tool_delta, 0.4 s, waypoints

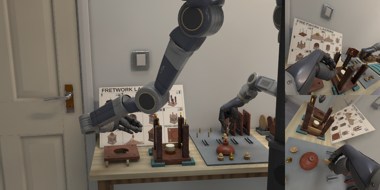R 373 477 1491, -1 100 2, -92 -1 40, 1, tips 15 38 124, 23 54 126, 6 55 125, -10 42 56, -22 42 51. L -27 435 1368, 86 49 13, 2 22 -98, 11, tips 15 -34 124, 21 -60 126, 4 -60 125, -12 -60 122, -28 -62 109. Base. Camera 581, -1 21 98, 100 3 0

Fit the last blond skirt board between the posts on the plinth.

R597582447498499550499t502516494i498490496m500493497r500500500l500500500 L500500500500500500499t500500500i500500500m500500500r500500500l500500500 B500500500
